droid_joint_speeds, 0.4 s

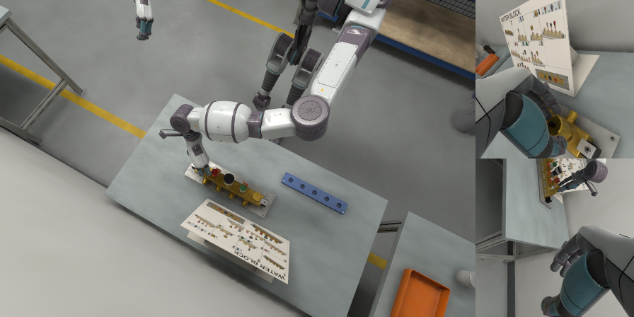R joints -21 51 54 123 84 -77 -63, 417 -596 268, 40 -29 -87, 58 82 -1, 48, tips 22 24 153, 30 92 155, 6 92 154. L joints 95 9 -105 77 63 -100 133, 749 -32 134, 0 0 -100, -44 -90 0, 39, tips 21 -28 153, 34 -88 154, 9 -87 154. Torso joints 561. Camera 925 260 1219, -26 -15 -95, -56 83 2

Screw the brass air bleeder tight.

[0.00, 0.00, 0.00, 0.01, 0.00, 0.00, 0.00, 0.60, 0.000, 0.000, 0.000, 0.000, 0.000, 0.000, 0.000, 0.000, 0.000, 0.01, 0.03, -0.01, 0.06, -0.03, 0.04, -0.04, 0.80, 0.000, -0.024, 0.000, 0.000, 0.023, 0.000, 0.000, 0.018, 0.000, 0.000]
